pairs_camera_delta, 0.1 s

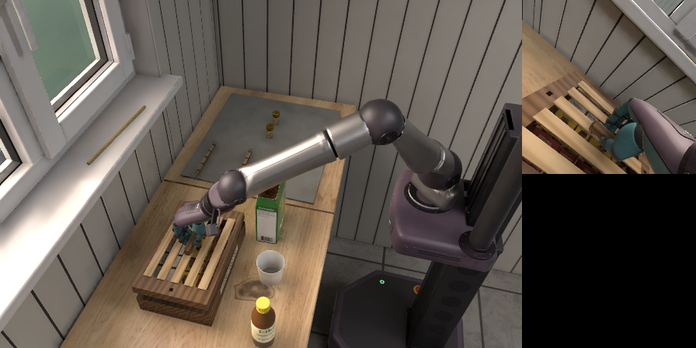R -182 173 1158, -4 72 69, -98 -14 10, 10, tips 15 33 124, 20 59 125, 4 59 125, -12 57 122, -28 56 109. Base. Camera 1052, -1 -72 -69

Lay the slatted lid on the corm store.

position x=+1 y=+13 z=+12 rotation rx=+0.0 ry=+0.0 rz=-0.8 grip=-10 thumb thumb_x=-1 thumb_y=+19 thumb_z=-7 index index_x=+0 index_y=-13 index_z=-5 middle middle_x=+0 middle_y=-6 middle_z=-3 ring ring_x=+0 ring_y=-3 ring_z=-1 little little_x=+0 little_y=+0 little_z=-1 | base forward=+0 left=+0 turn_left=+0.0
